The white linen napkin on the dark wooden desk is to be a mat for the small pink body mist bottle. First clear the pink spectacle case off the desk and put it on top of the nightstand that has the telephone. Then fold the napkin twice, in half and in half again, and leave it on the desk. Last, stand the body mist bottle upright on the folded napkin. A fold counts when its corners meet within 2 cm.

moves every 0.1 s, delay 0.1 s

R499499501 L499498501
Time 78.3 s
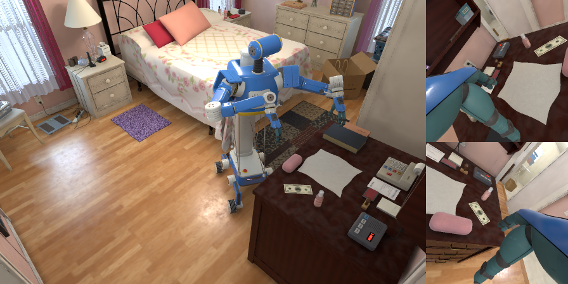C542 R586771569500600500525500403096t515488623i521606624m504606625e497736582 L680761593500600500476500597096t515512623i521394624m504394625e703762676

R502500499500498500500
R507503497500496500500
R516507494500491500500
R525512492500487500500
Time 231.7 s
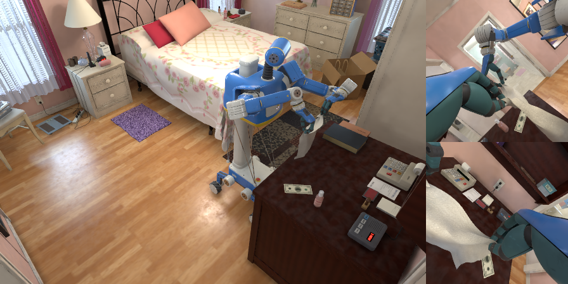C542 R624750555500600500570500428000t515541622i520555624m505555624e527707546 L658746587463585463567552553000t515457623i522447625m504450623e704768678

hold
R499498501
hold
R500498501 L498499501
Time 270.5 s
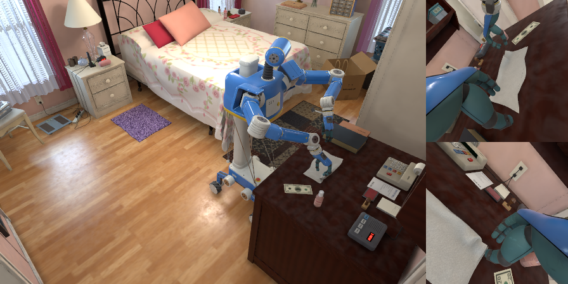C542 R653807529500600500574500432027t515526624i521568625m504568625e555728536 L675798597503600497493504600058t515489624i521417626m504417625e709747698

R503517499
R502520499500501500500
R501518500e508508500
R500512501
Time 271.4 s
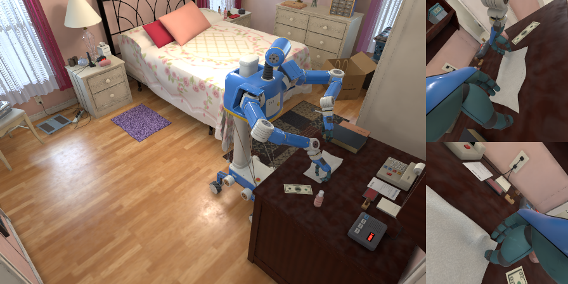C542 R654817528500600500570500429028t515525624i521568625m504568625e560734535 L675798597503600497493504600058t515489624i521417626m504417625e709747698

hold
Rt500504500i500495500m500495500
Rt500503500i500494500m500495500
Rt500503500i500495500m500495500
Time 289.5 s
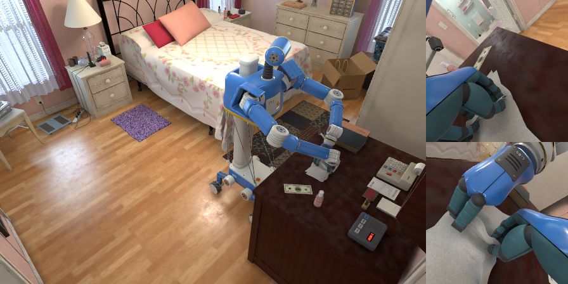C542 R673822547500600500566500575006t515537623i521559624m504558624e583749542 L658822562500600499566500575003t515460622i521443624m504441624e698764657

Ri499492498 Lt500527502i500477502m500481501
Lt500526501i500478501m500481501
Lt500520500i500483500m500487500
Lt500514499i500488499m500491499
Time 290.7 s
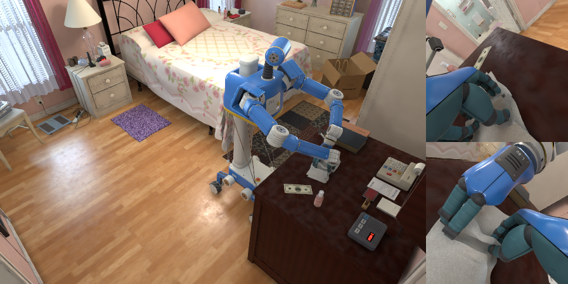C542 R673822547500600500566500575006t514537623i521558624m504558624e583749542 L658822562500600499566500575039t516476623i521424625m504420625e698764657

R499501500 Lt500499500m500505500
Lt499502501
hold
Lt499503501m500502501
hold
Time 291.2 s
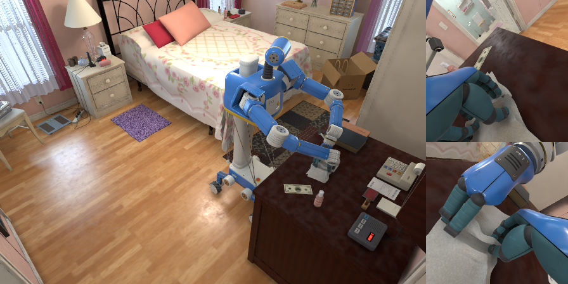C542 R673822547500600500566500575006t514537623i521558624m504558624e583749542 L658822562500600499566501575032t516473623i521427625m504425625e698764657

R499498500 L500500501t500504501i500499501m500500501
R499494500 L500499501t500509501i500494501m500495500
R499491500 L500497502t500514501i500490501m500492500
R500488500501500501500 L500495502t500514500i500490500m500491500
R500487501502501503500 L499492501t500511500i500492500
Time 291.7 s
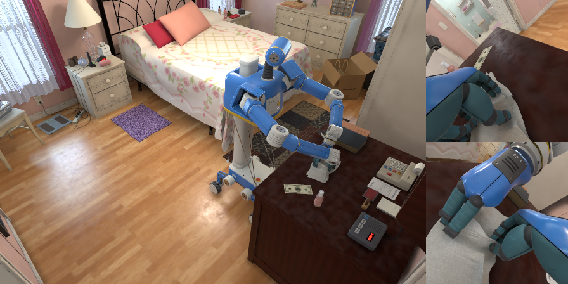C542 R673820546500600500566500575000t514541622i521555623m504557624e583748541 L658822562500600500566500575048t515484625i521421626m504420625e698764658

R501487501504501504500 L499490501t500504500i500497500m500498500
R500487500505501505500 L499489502
R500487500505501505500 L499489502i500501500
R500486501505501505500t502509497 L499489502e502492498
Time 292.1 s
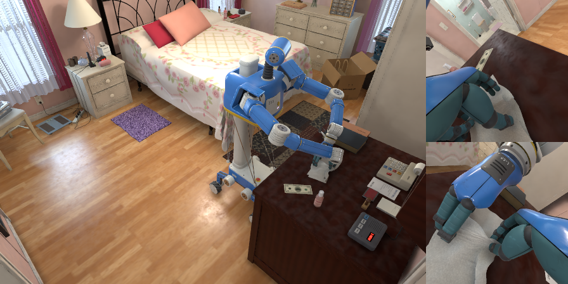C542 R673815546494600506567500574000t514541622i521555623m504557624e585747542 L658818563500600499566500575059t515490625i521416626m504417625e698762658

R500486501504501505500 L498489502
R500487500504501505500i499494498 L498491502
R500487500505501505500e514495508 L498492502
R500488501505501504500m500497499e513496507 L499494501
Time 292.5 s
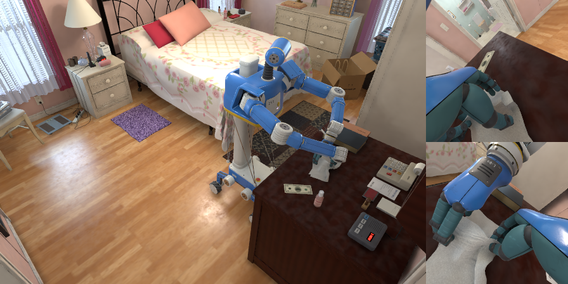C542 R673810546487598513568499573000t514541622i521555624m504557624e588746544 L658815563500600499566500575058t515490625i521417626m504417625e699759658

R500488500504501504500e511499507 L499495501
R499493501i500494498
hold
hold
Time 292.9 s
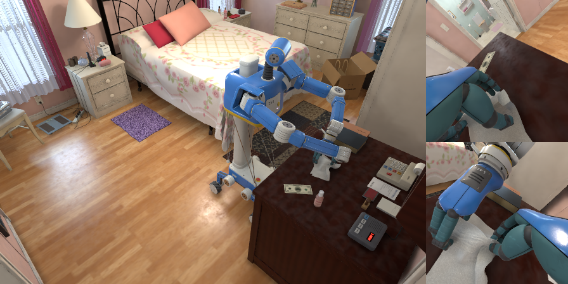C542 R673807546483597518569499572000t514541622i521555624m504557624e592745546 L658814563500600500566500575058t515490625i521417626m504417625e700758658

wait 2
L500498500
L502497498
L504495496
L503496497
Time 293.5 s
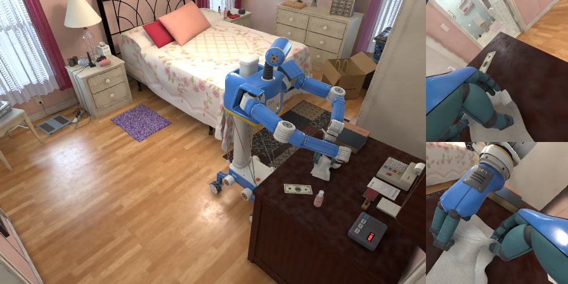C542 R673807546483597518569499572000t514541622i521555624m504557624e592745546 L658813562500600499566500575058t515490625i521417626m504417625e700758658

hold
L500498501
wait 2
Lt500495500i500505500m500505500
hold
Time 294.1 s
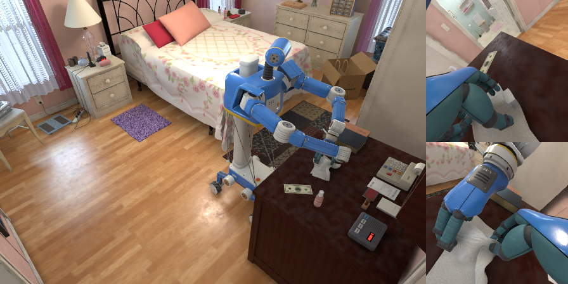C542 R673807546483597518569499572000t514541622i521555624m504557624e592745546 L659812562500600499566500575058t515490625i521417626m504417625e699758657

Li500505500m500505500
Lt500496500i500505500m500505500
Lt500496500i500505500m500505500
Lt500496500i500506500m500505500
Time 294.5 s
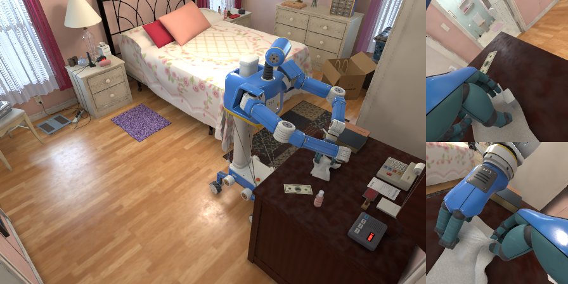C542 R673807546483597518569499572000t514541622i521555624m504557624e592745546 L659812562500600499566500575046t515484625i521424626m504424625e699758657

Lt500496500i500506500m500505500
Lt500496500i500506500m500505500
Lt500495500i500506500m500505500
Lt500495500i500506500m500505500
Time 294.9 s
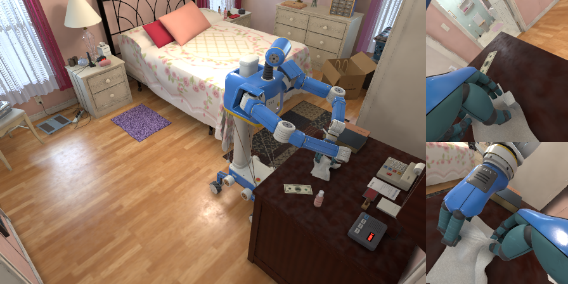C542 R673807546483597518569499572000t514541622i521555624m504557624e592745546 L659812562500600499566500575034t516480625i521431626m504430625e699758657

Lt499495500i500506500m500505500
Lt499495500i500506500m500505500
Lt500495500i500506500m500505500
Lt500494500i500506500m500505500
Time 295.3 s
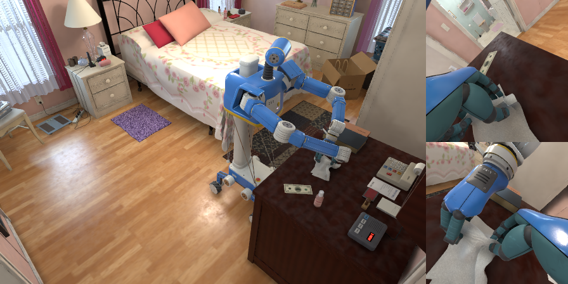C542 R673807546483597518569499572000t514541622i521555624m504557624e592745546 L659812562500600500566500575022t515474625i521438626m504436626e699758657

Lt500494500i500506500m500505500
Lt500494500i500507500m500506500
Lt500494500i500507500m500506500
Lt500494500i500507499m500506500
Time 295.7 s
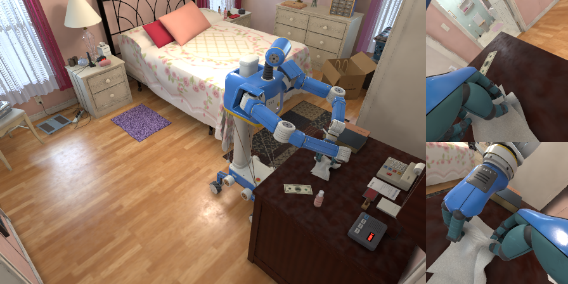C542 R673807546483597518569499572000t514541622i521555624m504557624e592745546 L659812562500600499566500575008t515467625i521445626m504442626e699758657

Lt500494499i500507498m500506499
Lt500494499m500506499
Lt500497499m500506499
Li500502499
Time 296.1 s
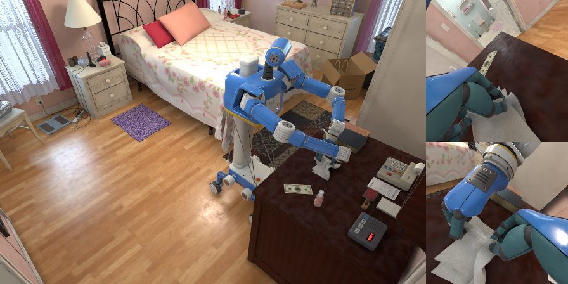C542 R673807546483597518569499572000t514541622i521555624m504557624e592745546 L659812562500600499566500575001t515465625i521449626m504448626e699758657

Lt500493498i499504499m500502499
Lt501487496i499508497m500503498
Lt501481494i498512496m500505497
Lt502481494i499512495
hold
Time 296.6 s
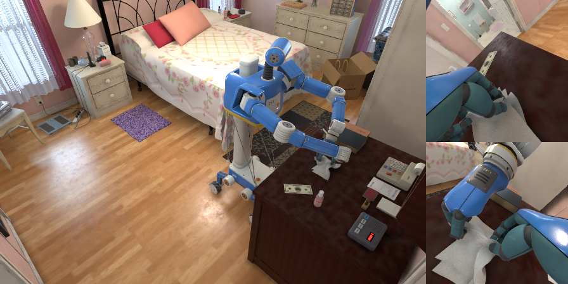C542 R673807546483597518569499572000t514541622i521555624m504557624e592745546 L659812562500600499566500575000t515464625i521449626m504449626e699758657

Lt502480493i499512495m501506497
Lt502479493
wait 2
Lt502483494i498507497m501503497
Lt501498498i499490502m500490500
Lt500515499i500477502m500476500
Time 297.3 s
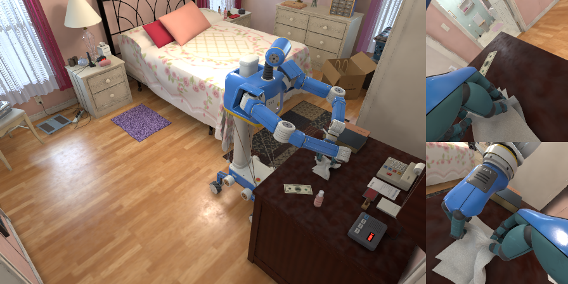C542 R673807546483597518569499572000t514541622i521555624m504557624e592745546 L659812562500600499566500575000t515465625i522451625m504449626e699758657

Lt501522500i500470501m500473500
Lt500522500i500475498
Lt500511500
Li500495499
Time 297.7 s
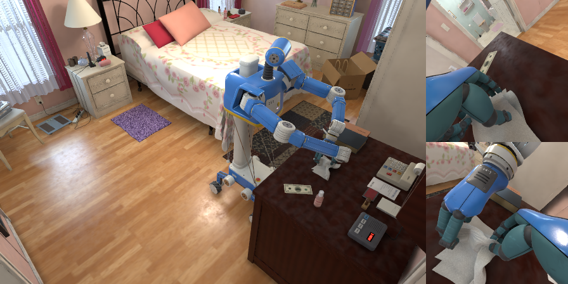C542 R673807546483597518569499572000t514541622i521555624m504557624e592745546 L659812562500600500566500575048t515485624i521422626m504421625e699758657

hold
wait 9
L500499502
L501499503
L502499504
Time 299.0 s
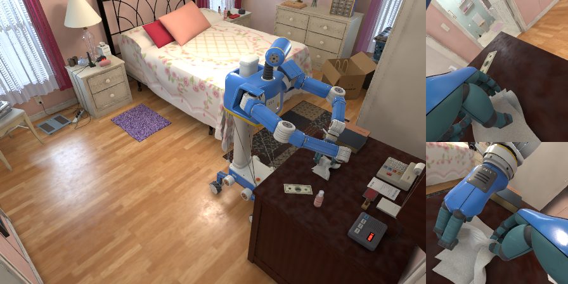C542 R673807546483597518569499572000t514541622i521555624m504557624e592745546 L659813562500600500566500575052t515487624i521420625m504420625e699758657

L502498504
L502498504
L501500503
L500503502
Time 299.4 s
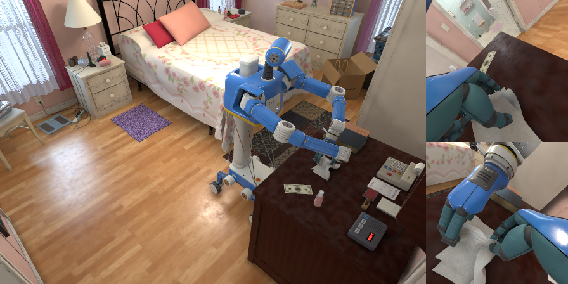C542 R673807546483597518569499572000t514541622i521555624m504557624e592745546 L660812563500600499566500575052t515487624i521420625m504420625e700758659

L500505501
L500506501
L499507501
L499507501
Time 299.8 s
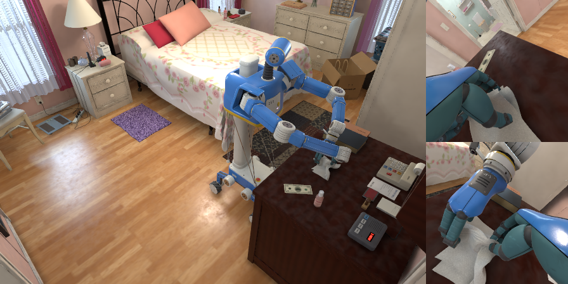C542 R673807546483597518569499572000t514541622i521555624m504557624e592745546 L661815563500600500566500575052t515487624i521420625m504420625e700759659

L499506501
L500503501
L499501501
hold
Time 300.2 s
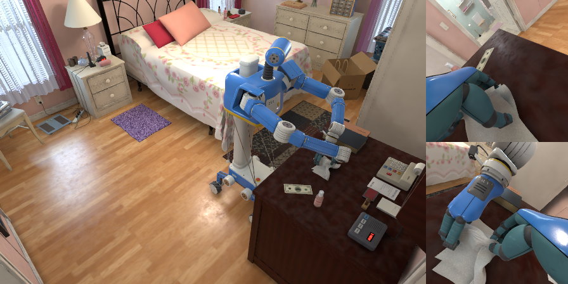C542 R673807546483597518569499572000t514541622i521555624m504557624e592745546 L661818563500600500566500575052t515487624i521420625m504420625e700761659

L499499501
hold
hold
L494496503t500495500i500505500m500505500
L488493504501500499500i500502500m500501500
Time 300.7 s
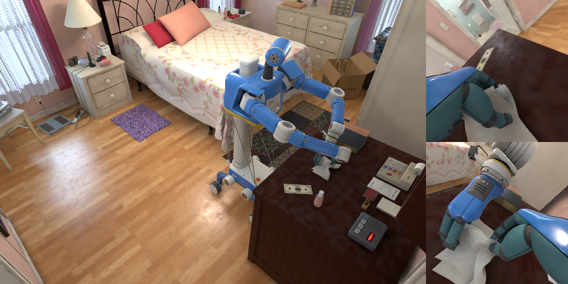C542 R673807546483597518569499572000t514541622i521555624m504557624e592745546 L660818563500600500566500575052t515487624i521420625m504420625e699761659

L488493503502501494500t500490499i499505499m500503499
L491496502503502489500t500497500i500502500m500501500
L493498501503503485500t500493499i500506500m500504500
L493498501504504484500t500503500i500500501m500502500
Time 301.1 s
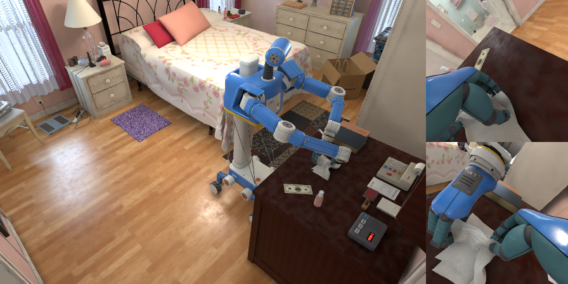C542 R673807546483597518569499572000t514541622i521555624m504557624e592745546 L657816564511599503567491574040t515479624i521424625m504423625e699758656

L493498501504504484500m500501500
L494499502504503484500i500498500
L494499502504503485500e489484480
L494499501504503486500e489486482
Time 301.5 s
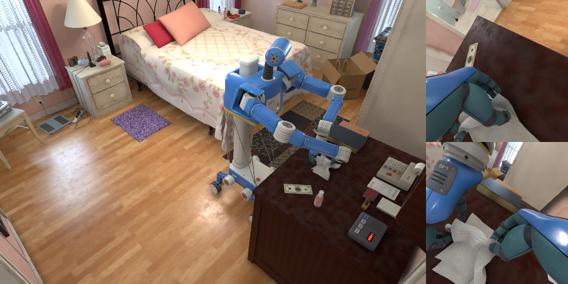C542 R673807546483597518569499572000t514541622i521555624m504557624e592745546 L655816565533594507566471569041t515481624i521425626m504425625e696751649

L496499501502502490500e491490486
L497500501501501493500
hold
hold
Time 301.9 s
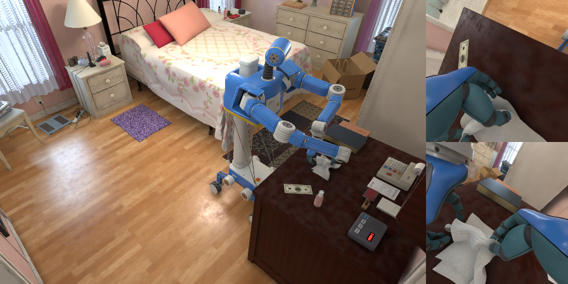C542 R673807546483597518569499572000t514541622i521555624m504557624e592745546 L654816565546589509563461567042t515482624i521425626m504425625e692746643

hold
L496494508t500504500i500496500m500496500
L494488515t500512500i500488500m500488500
R499499502 L504480522
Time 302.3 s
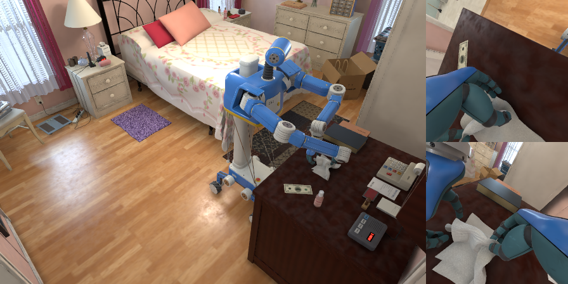C542 R673807546483597518569499572000t514541622i521555624m504557624e592745546 L653815567546589509564461566046t515484624i521423626m504423625e693746643

R499500502499500499500 L518476525
L528480522500497501500
R500500501499500499500 L529487516499494502500
R500501501499500499500 L521494508497489503500
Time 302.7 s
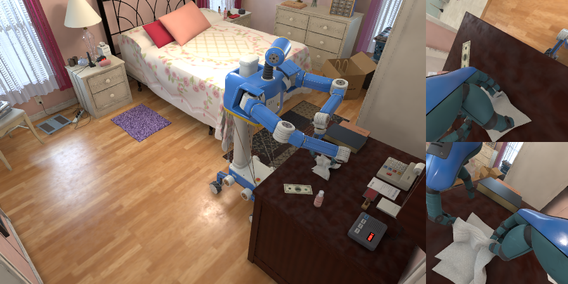C542 R673808547484597517569499572000t514541622i521555624m504557624e592745546 L661807575545589509562461568065t515493624i521413626m504413625e699741652

R499501501499500499500 L511497503495485503500
R498501501499500499500 L506499501495482504500
R498501501498500499500 L505498500495482504500
R499502501498500498500 L505498501495482504500
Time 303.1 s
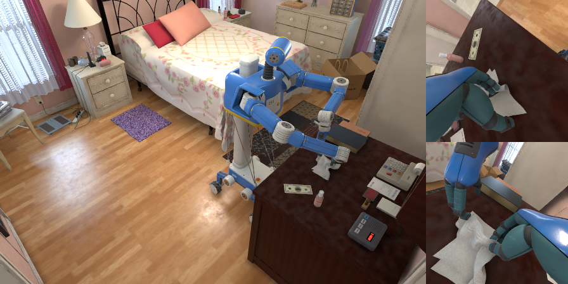C542 R673809546485598515569499572000t514541622i521555624m504557624e591745545 L666807576538592513548469582065t515494624i521413626m504413625e702742659

R499501501 L505499501494483504500e503501507
R499502501499500498500 L505500501494483505500
R499502501498500498500 L505499501495483505500
R499502501498500498500 L505500501495482505500
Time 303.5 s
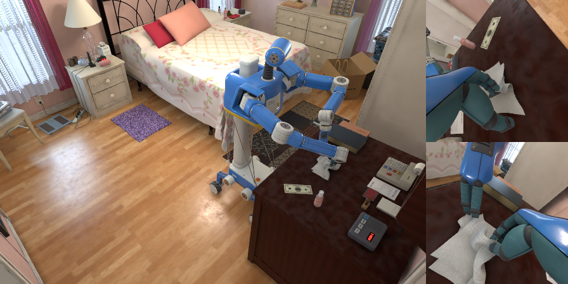C542 R673810546487598513569499572000t514541622i521555624m504557624e589745544 L668807577528595513528478594065t515494624i521413626m504413625e703743663

R499502502498500498500 L506500500494482504500
R499502501498500498500 L506500500494483504500
R499502501 L505500501495483504500
R499501501498500499500 L505500501495483504500
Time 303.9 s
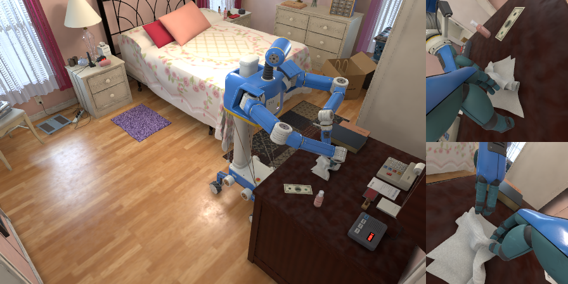C542 R673812546490599511569499572000t514541622i521555624m504557624e587746543 L670807576519597512504487599066t515494624i521413626m504413625e704745666

R499501501 L505501501495483504500
R499500501499500499500 L505501501495483504500
R499501501499500498500 L505501501494482504500
L505500500494482504500
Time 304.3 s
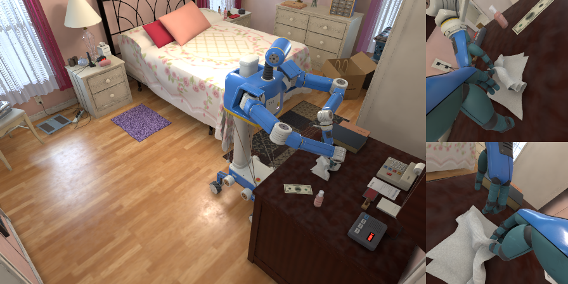C542 R673813546491599509569500572000t514541622i521555624m504557624e587746543 L672808576510599509480493598066t515494624i521413626m504413625e705749668

R499500501499500499500 L505500500494483504500
R499500501 L505501501495484504500
R499500501 L504501501496485504500e500505502
R499500501 L503500501497488503500
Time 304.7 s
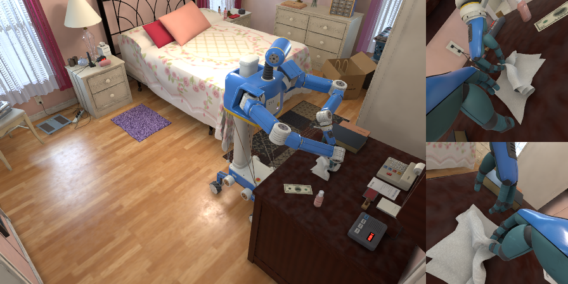C542 R673813546493599508569499572000t514541622i521555624m504557624e586746543 L674809576503600503457499590066t515494624i521413626m504413625e705753669

R499499502499500499500 L501499501497493502500
L500499501
R499498501 L500499501500499500500
hold
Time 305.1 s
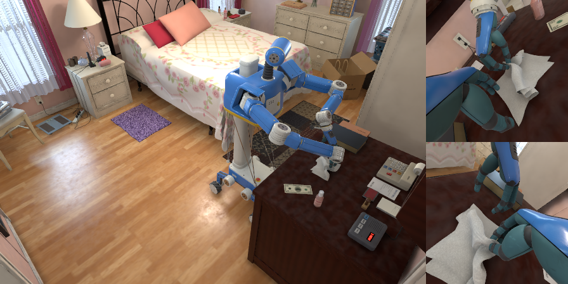C542 R673813547493600507569500572000t514541622i521555624m504557624e585746542 L675809576500600499449500586066t515494624i521413626m504413625e705754670

hold
hold
L498498501499503499500
L498498501498506499500
R499499501 L497498501497510499500
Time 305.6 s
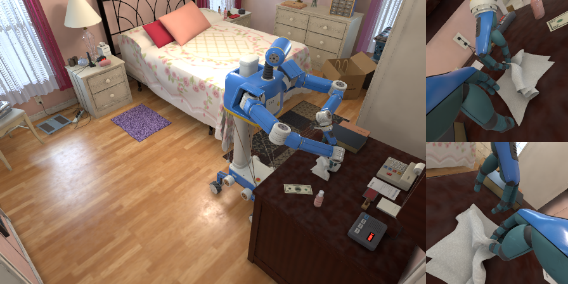C542 R673813546493600507569500572000t514541622i521555624m504557624e585746542 L675809576501600500450501587066t515494624i521413626m504413625e705754670

L496498501496514498500
L496497501495516497500
L495497502495517497500
L495497502495518498500
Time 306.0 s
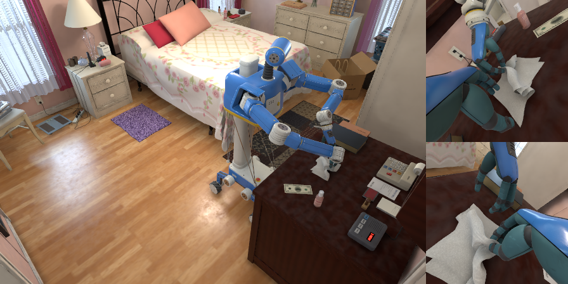C542 R673814546493600507569500572000t514541622i521555624m504557624e585746542 L674809576503600494467506594066t515494624i521413626m504413625e706754674

L495498502495518498500
L496498501495518498500
L496498501494518498500e503493512
L496498501494518498500
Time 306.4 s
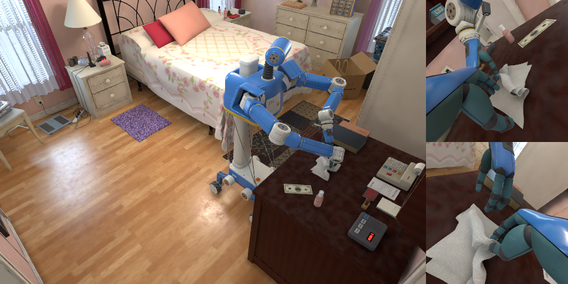C542 R673814546493600507569500572000t514541622i521555624m504557624e585746542 L672809576504599486492514599066t515494624i521413626m504413625e707753680

L495498502495518497500
L495498501496518497500
L495497501495518497500
L495497501495518498500
